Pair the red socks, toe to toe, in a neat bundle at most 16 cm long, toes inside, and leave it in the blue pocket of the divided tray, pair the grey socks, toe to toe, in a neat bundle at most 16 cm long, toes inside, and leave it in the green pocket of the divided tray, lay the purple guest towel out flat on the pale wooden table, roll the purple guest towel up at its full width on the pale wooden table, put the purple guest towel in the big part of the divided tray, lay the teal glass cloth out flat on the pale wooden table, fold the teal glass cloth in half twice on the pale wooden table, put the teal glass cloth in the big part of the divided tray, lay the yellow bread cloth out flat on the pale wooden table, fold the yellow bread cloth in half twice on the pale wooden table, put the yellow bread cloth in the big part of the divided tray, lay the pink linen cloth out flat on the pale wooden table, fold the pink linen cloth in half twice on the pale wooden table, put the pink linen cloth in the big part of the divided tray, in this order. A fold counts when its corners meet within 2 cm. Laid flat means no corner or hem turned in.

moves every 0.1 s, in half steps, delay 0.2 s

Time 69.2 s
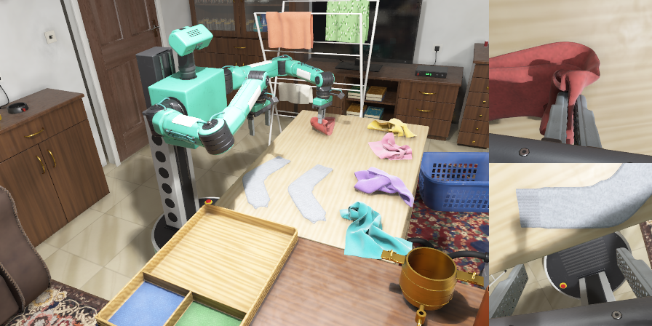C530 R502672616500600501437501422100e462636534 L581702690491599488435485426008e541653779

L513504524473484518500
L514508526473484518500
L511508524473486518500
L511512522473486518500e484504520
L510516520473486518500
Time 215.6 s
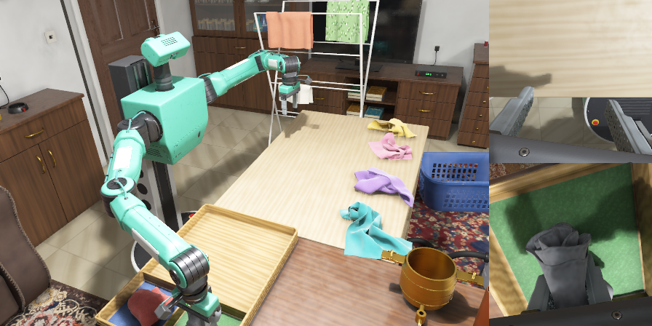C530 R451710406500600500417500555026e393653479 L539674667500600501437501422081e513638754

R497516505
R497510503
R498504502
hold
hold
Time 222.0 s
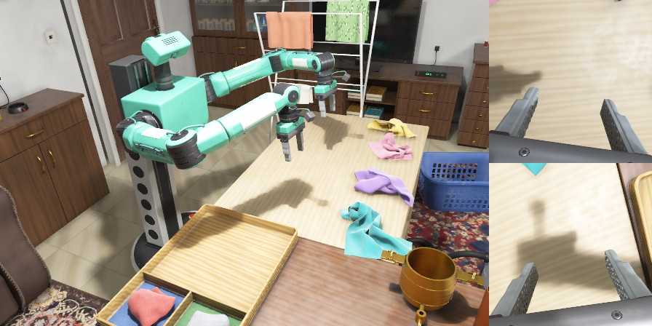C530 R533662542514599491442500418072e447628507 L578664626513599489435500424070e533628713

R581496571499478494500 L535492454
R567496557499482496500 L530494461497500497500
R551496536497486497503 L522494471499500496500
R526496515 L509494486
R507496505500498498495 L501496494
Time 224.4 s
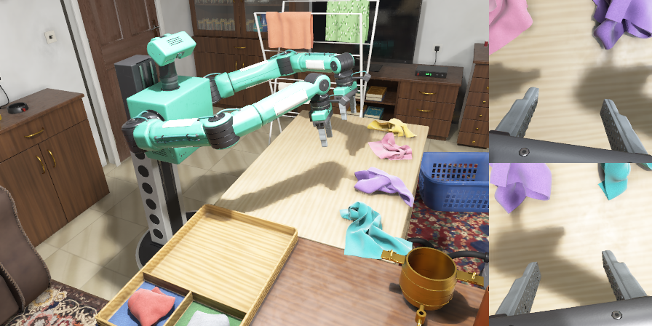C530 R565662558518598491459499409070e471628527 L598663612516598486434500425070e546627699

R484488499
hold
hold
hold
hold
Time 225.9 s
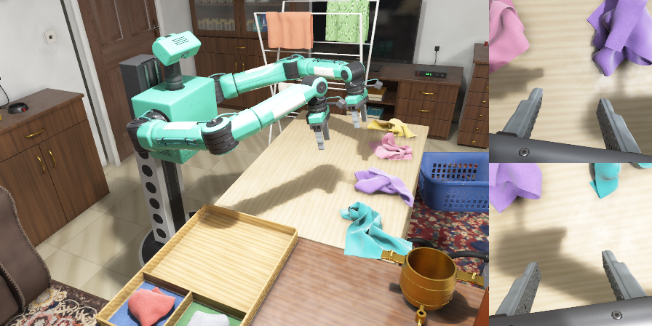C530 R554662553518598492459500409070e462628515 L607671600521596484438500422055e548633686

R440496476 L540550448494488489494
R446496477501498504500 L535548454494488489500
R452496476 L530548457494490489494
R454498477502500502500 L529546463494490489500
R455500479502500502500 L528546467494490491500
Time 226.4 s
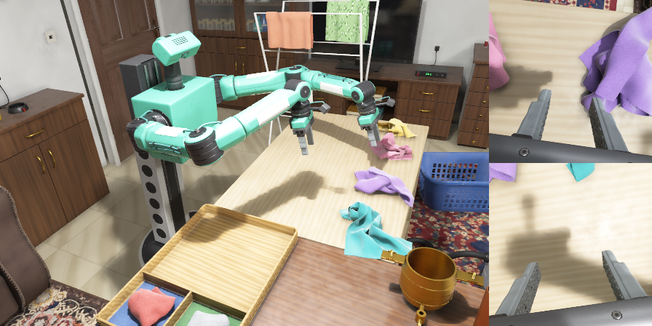C530 R539662546517598492460500408070e451629504 L618685587530594482447501415038e547640671

R457500481500496502500 L524546470495492495500
R460498484500494502500 L521546473
R464498485500494500500 L517546476500500498500
R466498487500494500500 L516546478500500498503
R469498488500494500500 L512546479
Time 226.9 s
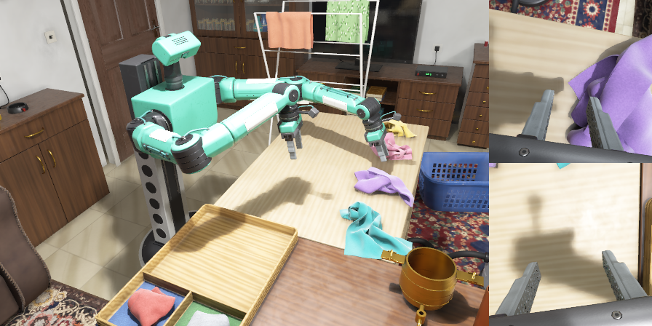C530 R529662541516598494462500407070e442631497 L626698578535592480452500412038e544648658

R471498490500494500500 L510542481500500498496
R478498492500494500500 L506534489
R483498496 L501524496
L498512502
L497502503500500500500
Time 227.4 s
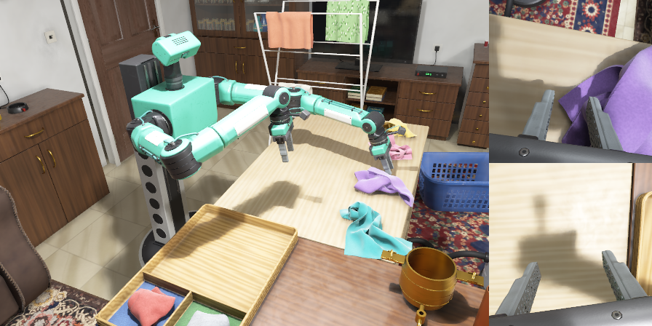C530 R522662538517598495467501405070e437632493 L629709573536591480452500412037e540654646

hold
R498500500500498500500
hold
R498498502
hold
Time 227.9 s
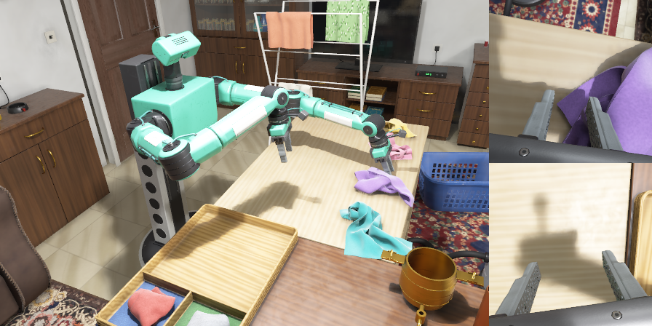C530 R522662538517598495468500405070e436632493 L629710573536591481451500413037e539655645

hold
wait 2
L495498505
R501498504 L493498508
L494496509
L493496508
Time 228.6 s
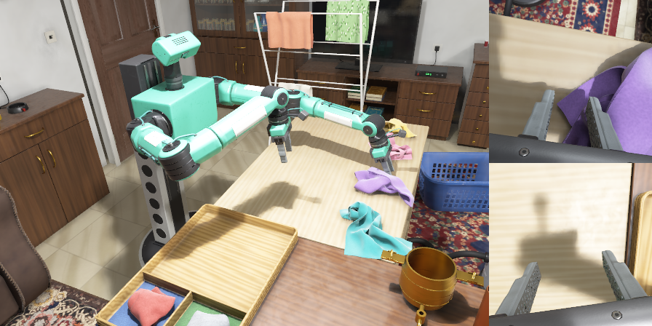C530 R522662538517598495468501405070e437632493 L629710573536591481451500413037e540655646

hold
hold
L495506505
L495512507
L496516509498500500500
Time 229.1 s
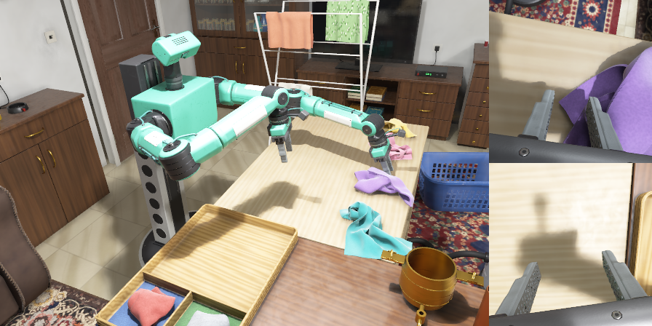C530 R522662538517598495468501405070e437632493 L629711574536591481451500413037e540655648

L498514509
hold
hold
hold
hold
hold
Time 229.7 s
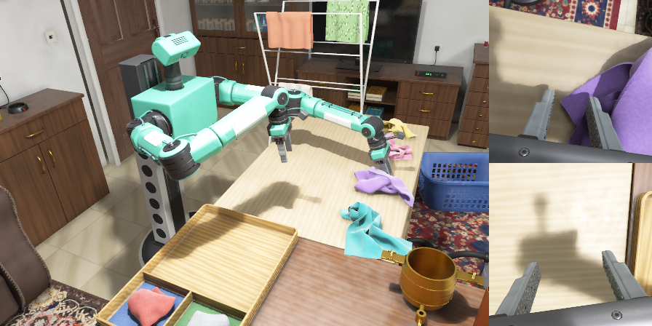C530 R522662538517598495468501405070e437632493 L629713575536591479451499413037e541656649

hold
hold
L497504505
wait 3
L497504505
hold
hold
L497504505
hold
L497506503502500500494
hold
L497504503502500500495
L496504501
L496504501500500500494
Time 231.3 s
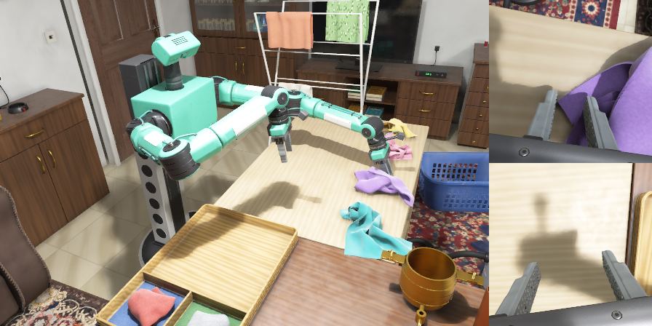C530 R522662538517598495468501405070e437632493 L629713574535591479451499413026e541656648

L494504501
L494504501502500500495
hold
L494504501502500500495
L494506499
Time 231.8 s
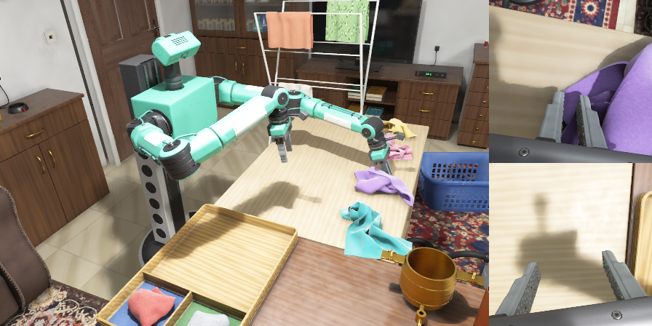C530 R522662538517598495468501405070e437632493 L629713574535591480451499413015e540656647

L494506501500500500497
L494504499
L494504501500500500495
L494504499
hold
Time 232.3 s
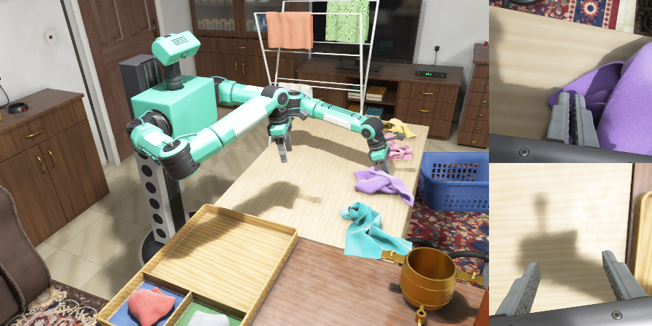C530 R522662538517598495468501405070e437632493 L628713573535591479451499413000e540656647

L494506501
hold
hold
L495496503
L495490503
L493482508
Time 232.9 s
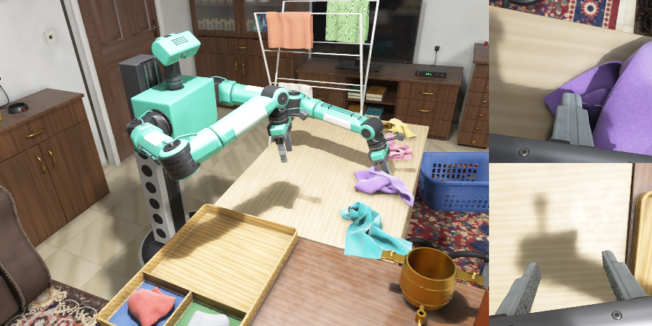C530 R522662538517598495468501405070e437632493 L628713573536591480451499413000e540656647

L493472514
L492462520
L490460521
L486462521
L483464524
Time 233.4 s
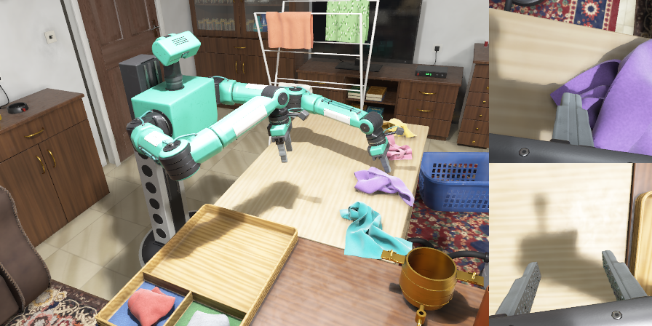C530 R522662538517598495468501405070e437632493 L627706575536591480451500413000e543653655

L482462530
L481462535502500500500
L478462540
L476460542e509476553
L478466541e507478552
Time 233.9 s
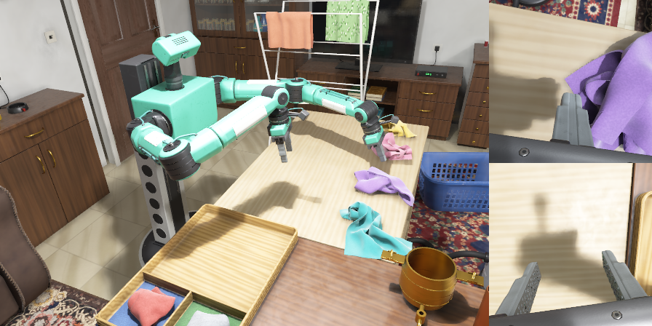C530 R522662538517598495468501405070e437632493 L623697583536591481451501413000e547648669

L480478533
L488490519
L495496507
hold
hold
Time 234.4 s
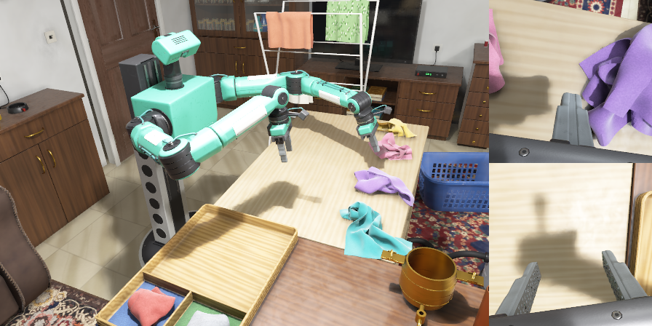C530 R522662538517598495468500405070e437631493 L619693590536591480451500413000e549644679

hold
hold
L500498500
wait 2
L498498500
hold
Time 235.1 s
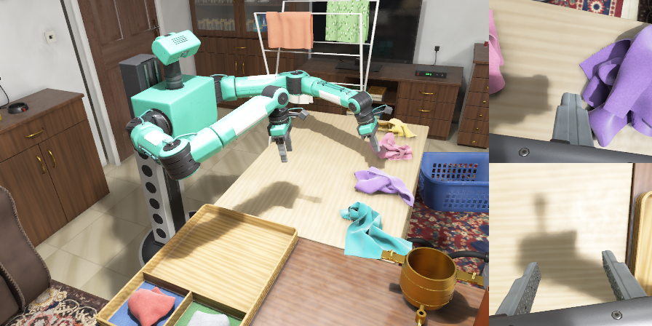C530 R522662538517598495468500405070e437631493 L620693590536591481451500413000e549644678

hold
L492496502503504497514
L488494503509512494508
L482490502514518489500
L478490503516524488505
L476492501518526488500
L478492501520526488505
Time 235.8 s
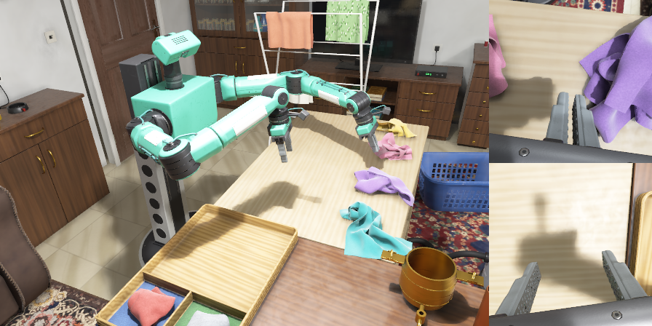C530 R522662538517598495468500405070e437631493 L617692590539591484444509418008e549643680

L475492499519528486500
L475492499519528486504
L478496501518526488500e498486498
L482498500518526488505
L483496497520526488500
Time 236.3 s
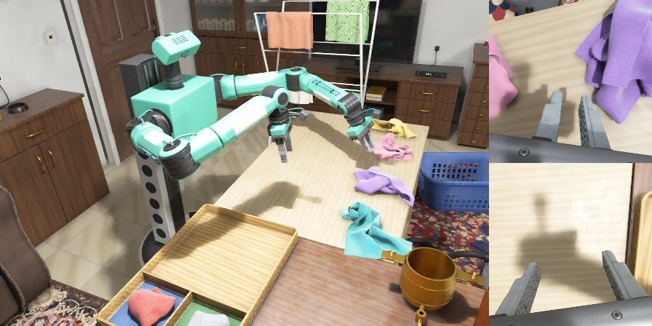C530 R522662538517598495468500405070e437632493 L612690590546588488428530437020e548639681

L483496497520526488504
L485496497520528488500
L489498496519528486505
L491498496517526486500
L491498494518526488500
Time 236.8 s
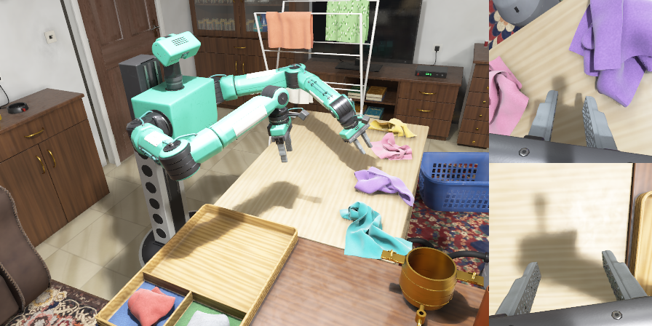C530 R522662538517598495468500405070e437632493 L608690589553584491420547462034e548637681

L494496493514528487500
L494498489509530484503
L496500491506530482500e501498512
R498498502 L496504489504530481500e501500514
L496506489502530481500
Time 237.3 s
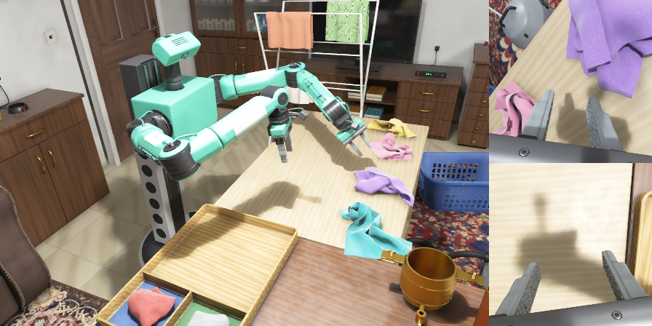C530 R522662538517598495468500405070e437632493 L607690587562578487421561489037e548636683

L496510489503530483500
L498512490503530483500
L498514490503530483503
L497516488502530481500
L497516486502530481503
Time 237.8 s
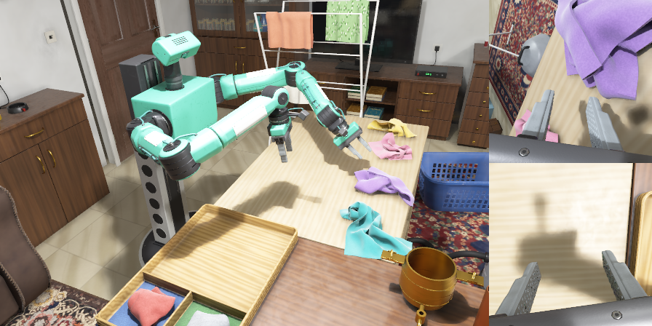C530 R522662538517598495468501405070e437632493 L606693584568568471432573511037e548638689

L497518486502530481500
L495516487503530483500e500510510
L494514491503526487500
L497506495502518489500
L498502498501510494500
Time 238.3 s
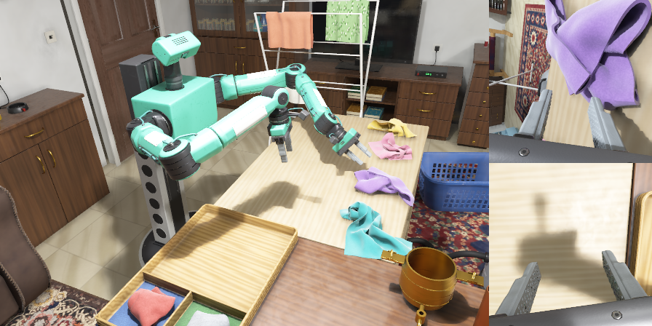C530 R522662538517598495468500405070e437632493 L606697580568558454450582529042e549641693

hold
hold
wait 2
L503500497
L509504492
L512510487
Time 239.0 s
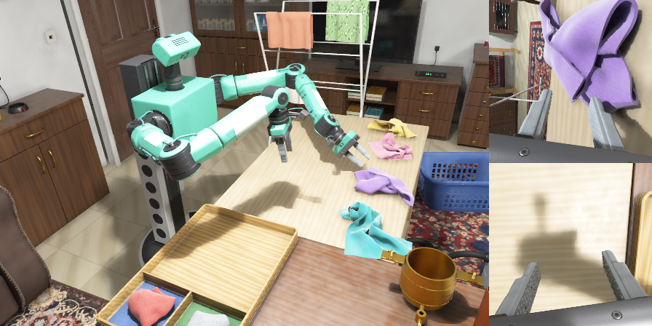C530 R522662538517598495468500405070e437632493 L606698579567556451455583533042e549642693

L515516485
L519516484500498500500
L519516482
L519514482
L517514484
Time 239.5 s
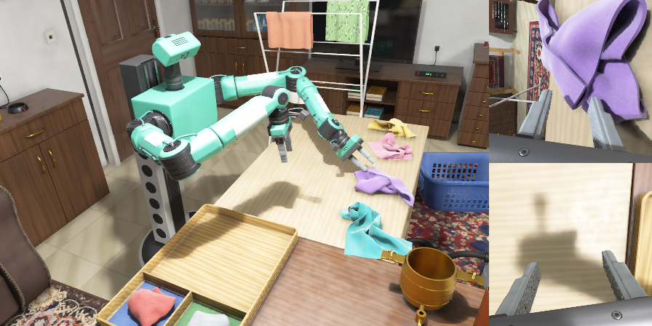C530 R522662538517598495468500405070e437632493 L610702575567556451455583533042e549644687

L514510489
L510508492
hold
hold
hold
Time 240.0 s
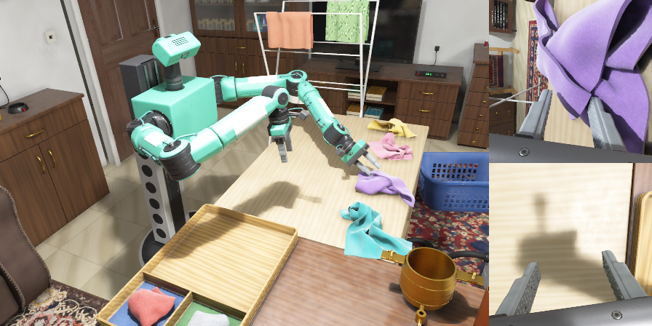C530 R522662538517598495468500405070e437632493 L614706572567556451454583533042e549647683

hold
hold
L498498500500500500491
hold
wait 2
L498498502500500500490
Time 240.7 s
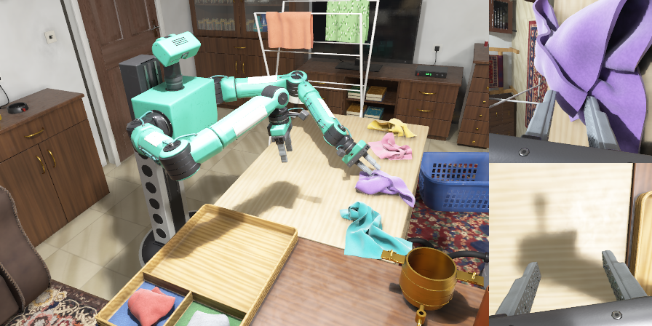C530 R522662538517598495468500405070e437632493 L614706572567556451454583533033e549647683

hold
hold
L498498500
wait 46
L498498500500500498490
hold
hold
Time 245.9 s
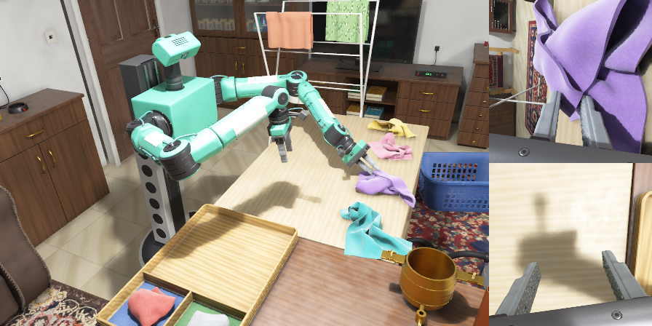C530 R522662538517598495468500405070e437632493 L614706572567556451454583533023e549647683

hold
hold
L498498502500500500497
hold
hold
